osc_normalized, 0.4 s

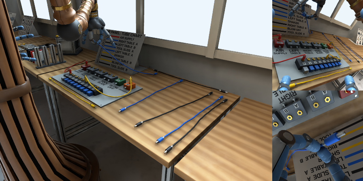R 514 123 215, 11 3 -99, 92 37 11, 0, tips 0 -7 165, 121 0 174, 1 10 165, -121 0 174. L 123 298 244, 84 -55 2, -19 -26 95, 195, tips 0 110 179, 110 0 179, 0 -109 179, -109 0 179. Camera -220 -1006 505, 63 64 -44, 72 -70 0

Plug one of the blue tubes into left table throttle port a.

[-0.013, 0.206, -0.292, -0.029, 0.105, -0.035, 1.00, 0.000, 0.000, 0.000, 0.000, 0.000, 0.000, 0.000, 0.000, 0.000, 0.000, 0.000, 0.000, 0.000, 0.000, 0.000, 0.000, 0.000, 0.000, -1.00, 0.000, 0.000, 0.000, 0.000, 0.000, 0.000, 0.000, 0.000, 0.000, 0.000, 0.000, 0.000]
